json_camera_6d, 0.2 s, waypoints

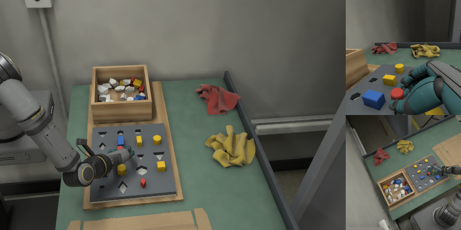R -167 113 1084, -13 -8 99, 98 -13 12, 16, tips 13 24 105, 18 54 105, 4 52 106. Base. Camera 897, 5 -74 -67
{"arm": {"position": [-0.167, 0.113, 1.084], "rotation": [-0.121, -0.988, -0.099, 0.985, -0.132, 0.116], "gripper": 0.016, "thumb": [0.013, 0.024, 0.105], "index": [0.018, 0.054, 0.105], "middle": [0.004, 0.052, 0.106]}, "base": [0.000, 0.000, 0.000]}

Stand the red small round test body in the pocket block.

{"arm": {"position": [-0.167, 0.118, 1.088], "rotation": [-0.110, -0.993, -0.032, 0.984, -0.113, 0.137], "gripper": 0.001, "thumb": [0.013, 0.032, 0.103], "index": [0.017, 0.051, 0.104], "middle": [0.004, 0.048, 0.104]}, "base": [0.000, 0.000, 0.000]}
